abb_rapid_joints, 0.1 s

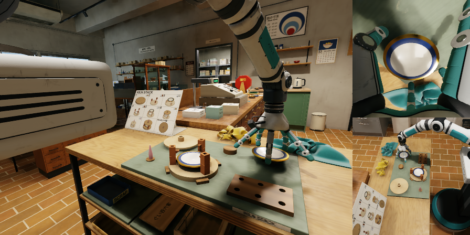R joints 22 70 59 0 50 -22, 696 -253 56, 0 0 -100, 100 1 0, 140, tips 0 -78 147, 112 -36 130, 46 63 147, -46 63 147, -112 -37 129. Torso joints 849. Base. Camera 40 -279 325, 81 54 -22, 55 -84 -4
MoveAbsJ [21.7,70.5,59.2,-0.1,50.1,-22.0], vmax, fine, tool0;
g_MoveTo 140.3;
Set_thumb [0.0,-78.0,147.1];
Set_index [112.5,-36.5,129.5];
Set_middle [46.1,62.8,147.2];
Set_ring [-46.4,63.4,147.2];
Set_little [-112.4,-36.7,129.5];
Set_torso [848.6];
Set_base [0.0,0.0,0.0];

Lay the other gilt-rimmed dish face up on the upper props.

MoveAbsJ [21.7,71.0,58.9,-0.1,49.9,-21.9], vmax, fine, tool0;
g_MoveTo 140.5;
Set_thumb [0.0,-78.1,147.0];
Set_index [111.8,-36.4,129.9];
Set_middle [46.4,63.0,147.1];
Set_ring [-46.6,63.6,147.1];
Set_little [-111.9,-36.3,130.1];
Set_base [-0.1,0.0,0.0];
